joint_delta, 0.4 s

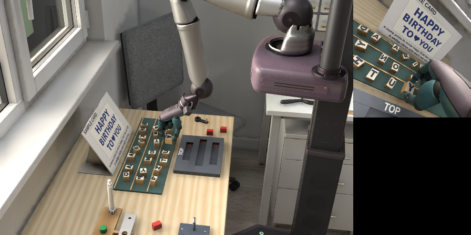R joints 1 81 0 112 -3 -50 -1, 440 16 66, 0 0 -100, 100 5 0, 11, tips 15 29 124, 15 65 125, 7 45 63, -10 42 56, -22 41 51. Torso joints 909. Base. Camera 11 1352 986, 25 -82 -51, -96 -29 0

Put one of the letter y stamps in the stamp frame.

R469535510582502380476489t501514496i502487496m500500500r500500500l500501499 B500500500
